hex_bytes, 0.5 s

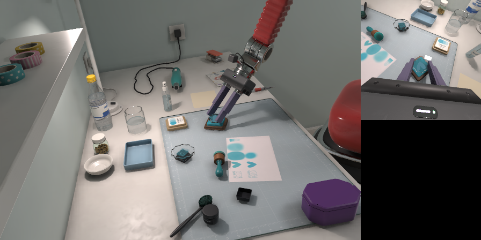R 58 556 954, -62 72 -31, -45 0 89, 46. Camera 598, -6 50 86, 99 12 0

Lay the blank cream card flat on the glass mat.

8018048008008008007DE
